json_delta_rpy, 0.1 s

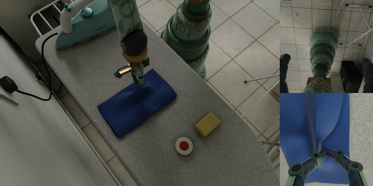R 180 -487 921, 24 -12 -96, -96 9 -25, 0, tips 0 -3 97, 0 4 97. L 357 -25 1144, 0 0 -100, 0 -100 0, 83, tips 0 50 96, 0 -49 97. Camera 383 -651 1533, -27 23 -94, 63 77 1

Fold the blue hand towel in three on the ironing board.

{"right": {"position": {"x": 3.8, "y": 0.1, "z": -4.9}}}
